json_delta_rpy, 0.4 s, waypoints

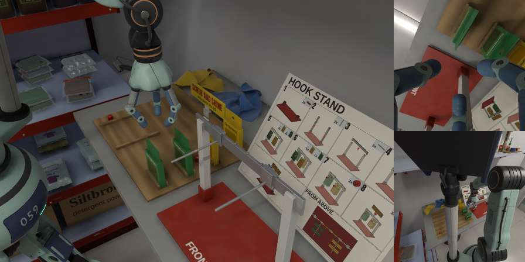R 358 167 229, 0 0 -100, 70 72 0, 46, tips 0 -31 147, 27 16 147, -27 15 146. Base. Camera 641 -471 672, -23 78 -58, 97 25 -4

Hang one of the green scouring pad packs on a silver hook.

{"arm": {"position": {"x": -12.8, "y": 3.3, "z": -70.4}, "rotation": {"roll": 0.2, "pitch": 0.1, "yaw": 0.1}, "grip": 0.33, "thumb": {"thumb_x": 0.0, "thumb_y": -0.4, "thumb_z": 0.0}, "index": {"index_x": 0.4, "index_y": 0.2, "index_z": 0.0}, "middle": {"middle_x": -0.6, "middle_y": 0.3, "middle_z": 0.0}}, "base": {"forward": -0.1, "left": 0.0, "turn_left": 0.0}}
